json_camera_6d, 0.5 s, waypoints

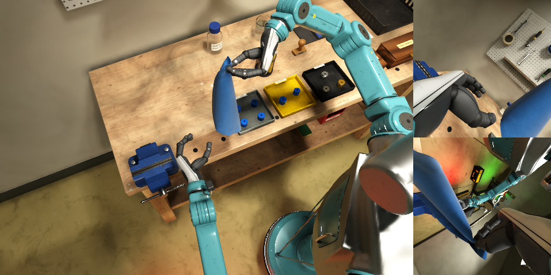R 65 -182 778, -96 26 8, 24 96 -14, 0, tips 11 39 124, 21 47 124, 2 49 125. L -24 14 919, 42 -78 46, 91 35 -24, 50, tips 15 -14 124, 21 -79 125, 4 -80 126. Camera 1919, -3 -45 -89
{"right": {"position": [0.065, -0.182, 0.778], "rotation": [0.115, 0.116, 0.987, 0.243, 0.960, -0.141], "gripper": 0.000, "thumb": [0.011, 0.039, 0.124], "index": [0.021, 0.047, 0.124], "middle": [0.002, 0.049, 0.125]}, "left": {"position": [-0.024, 0.014, 0.919], "rotation": [-0.028, -0.514, -0.857, 0.907, 0.347, -0.238], "gripper": 0.050, "thumb": [0.015, -0.014, 0.124], "index": [0.021, -0.079, 0.125], "middle": [0.004, -0.080, 0.126]}}

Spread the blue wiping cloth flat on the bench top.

{"right": {"position": [0.057, -0.195, 0.784], "rotation": [0.110, -0.229, 0.967, 0.151, 0.966, 0.212], "gripper": 0.000, "thumb": [0.021, 0.077, 0.104], "index": [0.018, 0.023, 0.111], "middle": [0.005, 0.036, 0.118]}, "left": {"position": [-0.024, 0.014, 0.919], "rotation": [-0.028, -0.514, -0.857, 0.907, 0.347, -0.238], "gripper": 0.050, "thumb": [0.015, -0.014, 0.124], "index": [0.021, -0.079, 0.125], "middle": [0.004, -0.080, 0.126]}}
